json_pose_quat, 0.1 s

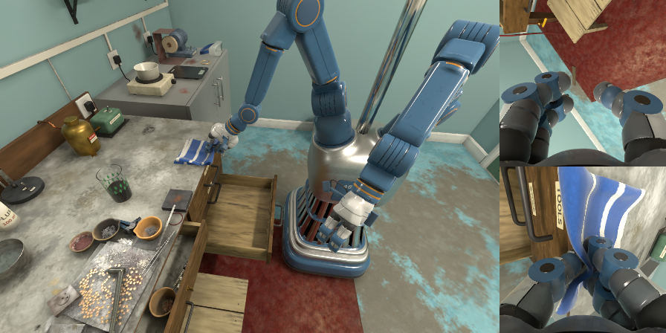R 170 -581 791, 6 -66 -75, 3 -75 66, 0, tips 0 -7 117, 16 9 120, -17 8 120. L 536 -190 863, 44 -38 -82, -62 53 -58, 22, tips 0 23 115, 15 -21 117, -15 -22 117. Camera 831 -347 1342, -72 -10 -69, -14 99 1
{"right": {"position": [0.170, -0.581, 0.791], "rotation": [0.352, 0.935, 0.024, 0.021], "gripper": 0.000, "thumb": [0.000, -0.007, 0.117], "index": [0.016, 0.009, 0.120], "middle": [-0.017, 0.008, 0.120]}, "left": {"position": [0.536, -0.190, 0.863], "rotation": [0.126, -0.397, 0.866, -0.277], "gripper": 0.022, "thumb": [0.000, 0.023, 0.115], "index": [0.015, -0.021, 0.117], "middle": [-0.015, -0.022, 0.117]}}

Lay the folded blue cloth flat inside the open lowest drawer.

{"right": {"position": [0.166, -0.580, 0.806], "rotation": [0.313, 0.948, 0.048, 0.038], "thumb": [0.000, 0.002, 0.111], "index": [0.016, 0.003, 0.117], "middle": [-0.015, 0.003, 0.117]}, "left": {"gripper": 0.023, "thumb": [0.000, 0.023, 0.116], "index": [0.015, -0.022, 0.118]}}
